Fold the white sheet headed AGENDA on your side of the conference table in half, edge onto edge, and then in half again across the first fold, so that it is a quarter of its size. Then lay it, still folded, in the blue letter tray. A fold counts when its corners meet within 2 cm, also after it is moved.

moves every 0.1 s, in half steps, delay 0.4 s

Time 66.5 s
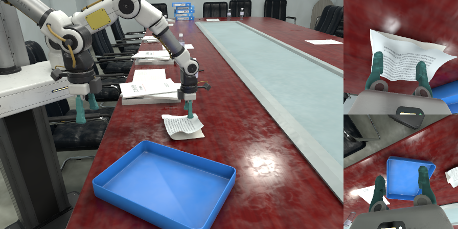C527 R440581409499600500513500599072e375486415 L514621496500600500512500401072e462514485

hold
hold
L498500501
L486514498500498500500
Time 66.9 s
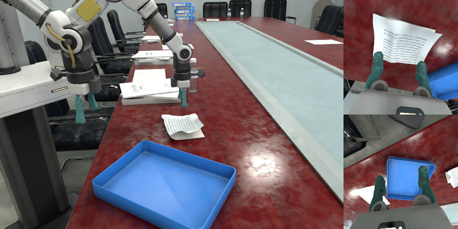C527 R440581409499600500513500599072e375486415 L508608491500600500512500401072e453501481

L463544495500494500500
L444568492500492500500
L438578493500490500500
L451562493
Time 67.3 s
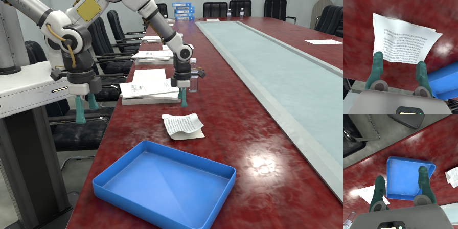C527 R440581409499600500513500599072e375486415 L508608491500600500512500401072e453501481

L472532497500496500500
hold
hold
L498500501
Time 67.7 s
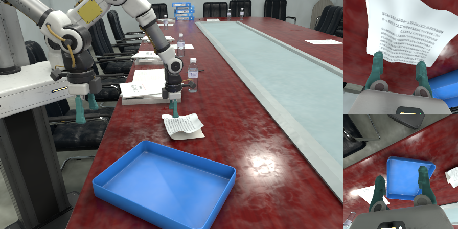C527 R440581409499600500513500599072e375486415 L498621490499600500518500402072e455503481

L498506501
L497528499
L496550495
L496556495
L497546499
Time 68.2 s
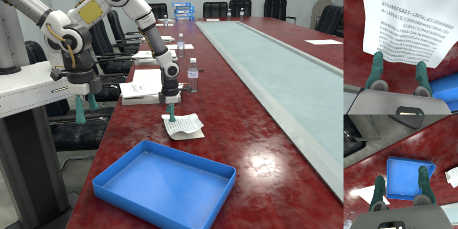C527 R440581409499600500513500599072e375486415 L496623490500600500519500402072e456505481

L498530501
L498518501
L499512498
L497510499499500498490
